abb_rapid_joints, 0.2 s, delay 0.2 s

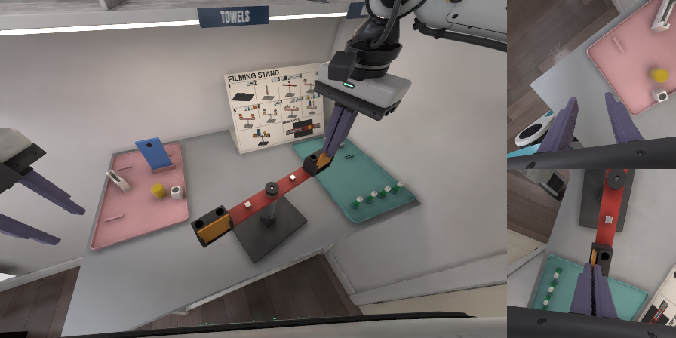R joints 114 43 -94 104 -72 99 -60, 432 -194 1095, 3 -4 -100, 85 53 0, 2. L joints 97 84 -74 131 -73 107 -51, 300 340 1057, 0 0 -100, 98 -19 0, 45. Torso joints 386. Base. Head -3 48. Camera 149 -4 1354, 67 -3 -74, -5 -100 0
T_ROB_R: MoveAbsJ [114.3,42.8,-94.4,104.4,-72.3,98.7,-60.1], vmax, fine, tool0;
T_ROB_R: g_MoveTo 2.1;
T_ROB_L: MoveAbsJ [97.5,83.7,-74.1,131.2,-73.5,106.8,-50.6], vmax, fine, tool0;
T_ROB_L: g_MoveTo 45.5;
Set_torso [386.4];
Set_base [0.0,0.0,0.0];
Set_head [-2.9,48.0];

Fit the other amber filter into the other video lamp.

T_ROB_R: MoveAbsJ [114.0,42.9,-94.5,104.6,-72.6,98.4,-60.1], vmax, fine, tool0;
T_ROB_R: g_MoveTo 3.0;
